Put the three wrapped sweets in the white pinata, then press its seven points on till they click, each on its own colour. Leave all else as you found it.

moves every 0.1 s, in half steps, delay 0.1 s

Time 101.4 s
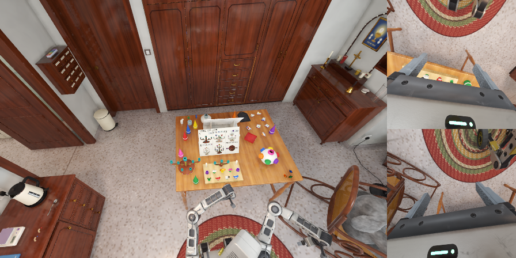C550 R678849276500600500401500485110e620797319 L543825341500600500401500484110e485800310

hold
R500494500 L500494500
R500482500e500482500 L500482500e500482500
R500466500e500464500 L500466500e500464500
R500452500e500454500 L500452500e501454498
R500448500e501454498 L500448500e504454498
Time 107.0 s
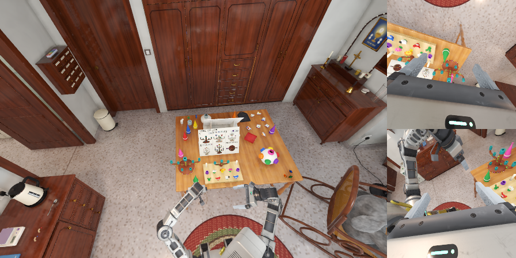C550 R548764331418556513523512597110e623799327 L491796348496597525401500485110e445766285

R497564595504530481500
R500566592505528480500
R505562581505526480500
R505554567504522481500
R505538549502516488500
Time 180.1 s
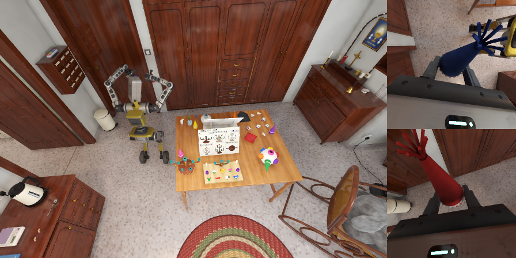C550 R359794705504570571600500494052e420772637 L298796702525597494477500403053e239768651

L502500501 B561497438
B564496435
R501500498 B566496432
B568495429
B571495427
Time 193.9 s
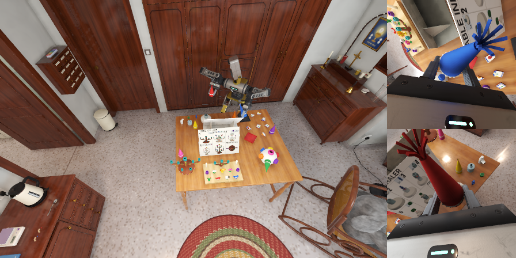C550 R536794618460570442418500557052e517772708 L615802535482592466557538573053e679775594

L548552419476490498500
L546552423476492498500
L547558425479492497500e523542483
L546560427479492497500e522546482
L546564427479492497500e517540487
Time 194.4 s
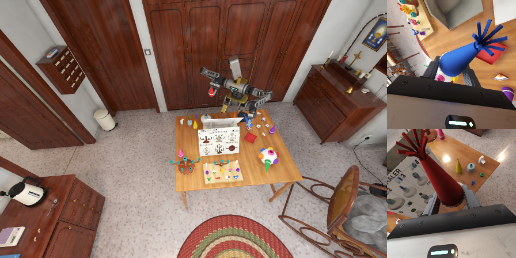C550 R536794618460570442418500557052e517772708 L629818511489582444552553567053e687786590

L546564432480492495500e514540487
L546568436481492496500e512546486
L543570437481492496500
L541574440481492496500
L539576444481494496500e501548487
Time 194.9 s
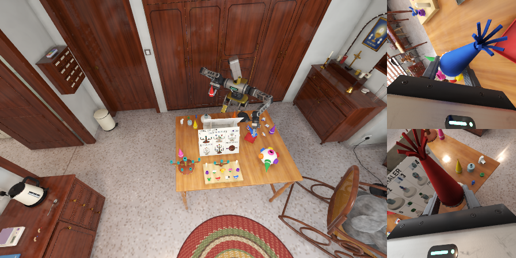C550 R536794618460570442418500557052e518772708 L641836493496571430549562561053e689797587

L539574448483496497500e497550485
L538570450488496498500
L531554458490496497500
L524540465492496498500
L519524474
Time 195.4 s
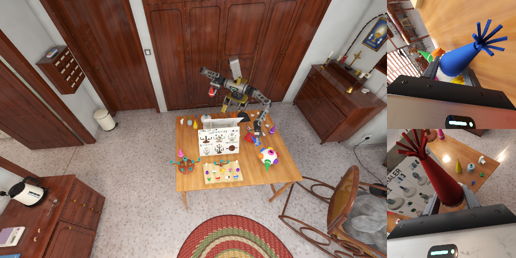C550 R536794618460570442418500557052e517772708 L650853481500563422549567555053e687806584

L512512484
L505502491
hold
hold
hold
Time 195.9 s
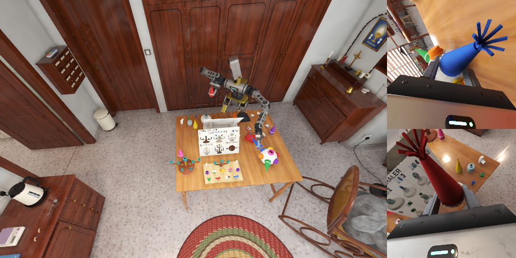C550 R536794618460570442418500557052e517772708 L653856477502561421549568554053e684809583

L502502497
L506504494
L508506491
L510506487
L511506485
L512504484
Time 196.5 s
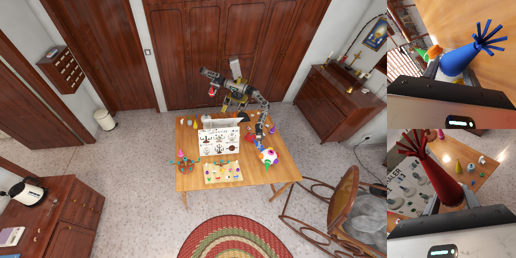C550 R536794618460570442418500557052e517772708 L654857475502562421549568554053e683810583

L512504484
L511504485
L511504485
L511504485
hold
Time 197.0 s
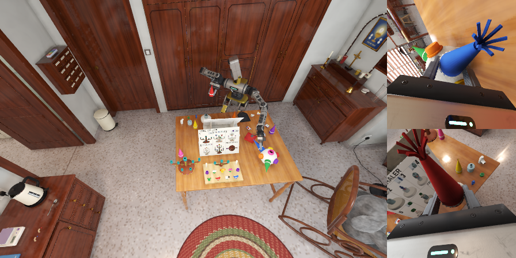C550 R536794618460570442418500557052e517772708 L657858470501562421549568554053e678814582

L503502495
L500502500
L497500505
L495500509
L495498509
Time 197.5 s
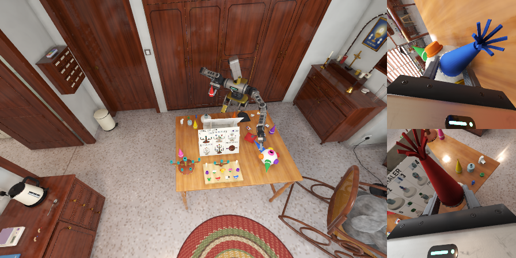C550 R536794618460570442418500557052e518772708 L657859470502561421549568554053e679813582

hold
L497498501
hold
hold
L497498501500500500514
L497498501500500500511
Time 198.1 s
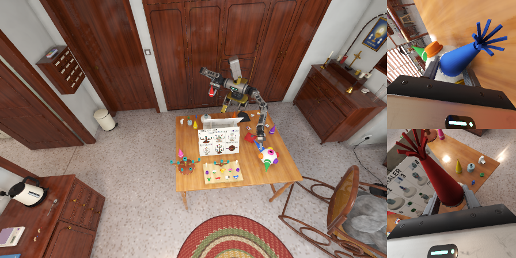C550 R536794618460570442418500557052e517772708 L657858471502562421549568554066e679813582

hold
hold
L502500501500500500510
hold
hold
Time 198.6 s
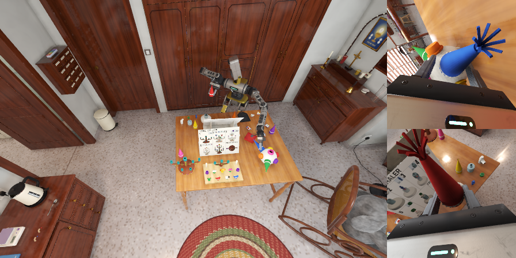C550 R536794618460570442418500557052e517772708 L657858471502562421549568554074e679813582

hold
L499496506
L497488517
L496476532
L490466550502500504500
L485456563508502507504
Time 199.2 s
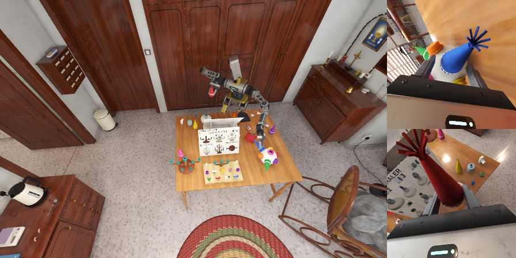C550 R536794618460571442418500557052e517772708 L656856475502562421549568554074e684809583

L481448574513502510500
L474446582517504514500
L468450588524506518500
L465458593528506520500e541480525
L462466598529508521500
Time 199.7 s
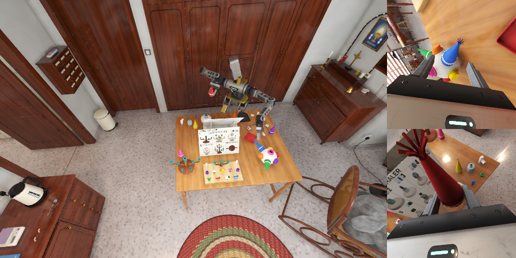C550 R536794618460571442418500557052e517772708 L650843495492570429543566561078e700802590

L461474600531508522500
L460482602533508523500
L461488605533508523500
L462494607532508521500
L462500607532506521500
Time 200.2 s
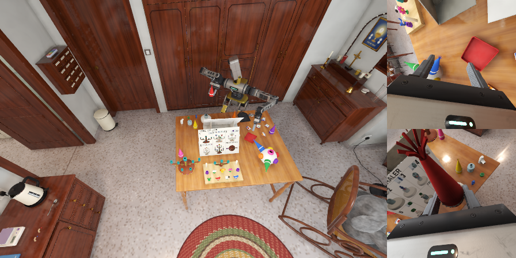C550 R536794618460571442418500557052e517772708 L640836522473583452535556575078e709802595

L464506608534506522500
L465510609534508522500
L464514611535508520500
L464520611535508520500
L467526610533508519500
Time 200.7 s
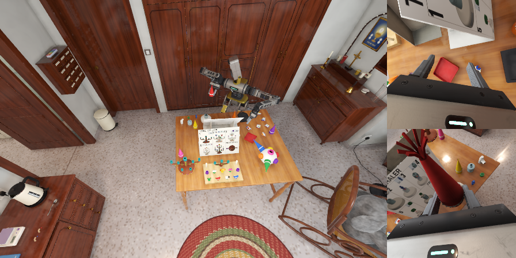C550 R536794618460570442418500557052e518772708 L631837551455587478531538587078e716806600

L470532609533508519500
L469536607533508519500
L470542605533508519500
L475550601532508516500
L477556593531506515500
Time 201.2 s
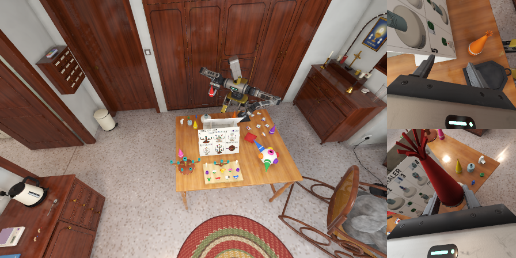C550 R536794618460571442418500557052e517772708 L622848582439579509533515593078e722813605

L478560579527504513500
L480560564519504511500
L483554546514504508500
L486542529
L489528515
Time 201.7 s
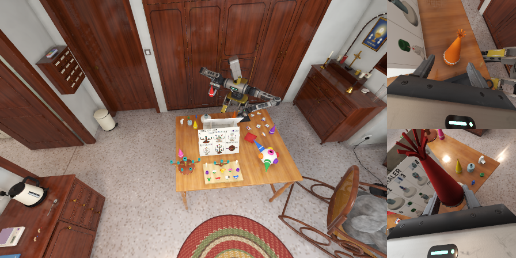C550 R536794618460570442418500557052e518772708 L617863599433570525536501593078e723816605

L493516505502500501500
hold
hold
hold
L492510502
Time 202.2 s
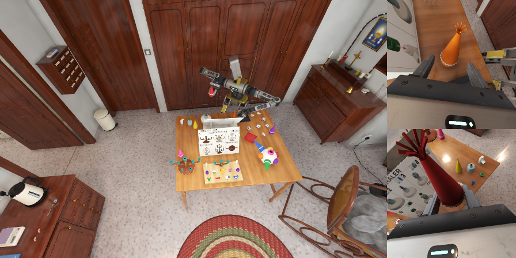C550 R536794618460570442418500557052e518772708 L616866601433569526536500593078e722816604

L484522504
L476532505
L474538506
L474536506
L478530506
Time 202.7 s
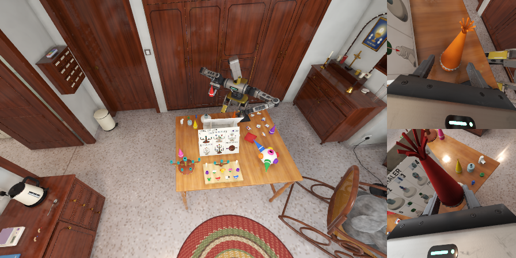C550 R536794618460570442418500557052e518772708 L611873602433569526536500593078e715816598

L484522504
L489514503
L495508501
hold
hold
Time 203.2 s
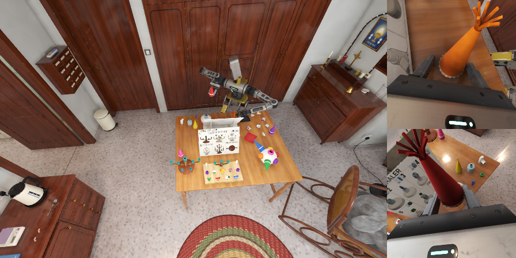C550 R536794618460570442418500557052e518772708 L607877603433569526536500593078e712816596

L500498500500500500464
hold
L500500500
hold
hold
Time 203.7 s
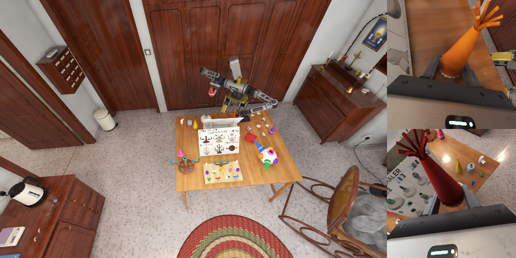C550 R536794618460570442418500557052e518772708 L607877603433569526536500593053e712816596

hold
L500482500
L498460499500498500500
L493444496500490500500
L489436496500484500500
L481428494500476500500
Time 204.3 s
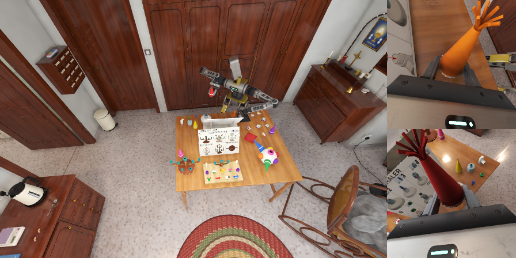C550 R536794618460570442418500557052e518772708 L606868602432569523531500595053e714814597

L476426493500470500500
L476426493500464500500e489470496
L477426492500462500500e485462494
L480426491500462500500
L480428491501462498500
